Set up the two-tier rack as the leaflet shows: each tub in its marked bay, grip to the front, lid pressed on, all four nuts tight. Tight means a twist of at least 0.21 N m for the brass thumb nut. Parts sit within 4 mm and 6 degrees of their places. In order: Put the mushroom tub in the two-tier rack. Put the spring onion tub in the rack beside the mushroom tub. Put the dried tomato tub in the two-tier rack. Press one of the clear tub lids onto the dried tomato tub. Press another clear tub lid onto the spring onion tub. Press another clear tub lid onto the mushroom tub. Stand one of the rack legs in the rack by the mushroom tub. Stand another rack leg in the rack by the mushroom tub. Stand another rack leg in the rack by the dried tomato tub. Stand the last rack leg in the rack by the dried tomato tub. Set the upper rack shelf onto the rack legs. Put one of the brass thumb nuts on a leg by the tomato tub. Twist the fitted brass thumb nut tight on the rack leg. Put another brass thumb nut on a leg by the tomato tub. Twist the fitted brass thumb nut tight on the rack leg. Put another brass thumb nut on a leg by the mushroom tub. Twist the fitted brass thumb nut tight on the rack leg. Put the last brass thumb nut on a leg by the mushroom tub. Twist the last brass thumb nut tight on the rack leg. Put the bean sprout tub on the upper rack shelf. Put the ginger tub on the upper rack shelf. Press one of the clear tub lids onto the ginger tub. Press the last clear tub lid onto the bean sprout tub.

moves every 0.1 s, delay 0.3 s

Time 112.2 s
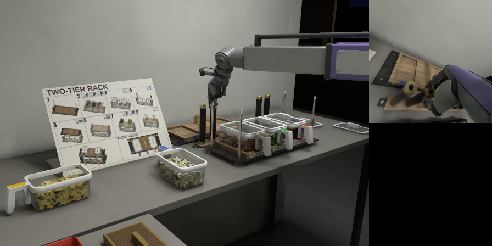C516 R530579597500600500483500599017t515531622i524562623m506564623r492529571l483531561e556527552

R501459497500498500500t501510497i499494499m500495498r500500496
R500453495500497500500t501512497m500494498
R500448494500496500500i499493499r500500497
R501446493500496500500t501513496r500500497
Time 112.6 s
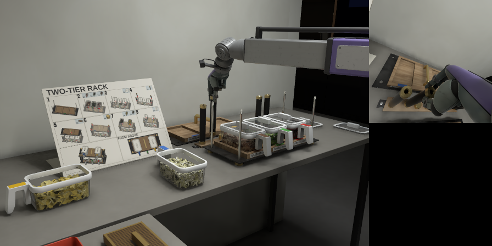C516 R530568597500600500482500598017t515531622i524562623m506564623r492528567l483531558e556516551

R501445492500496500500
R500445490500496500500
R499449483500495500500
R499455474500495500500
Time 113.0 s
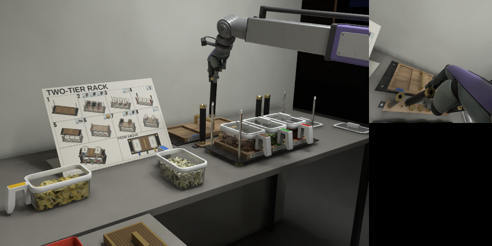C516 R530547594500600500477500597017t515530622i524561623m506563623r492528565l483531557e557497550

R498470465500496500500
R498488458500496500500
R498502460500496500500
R499508469
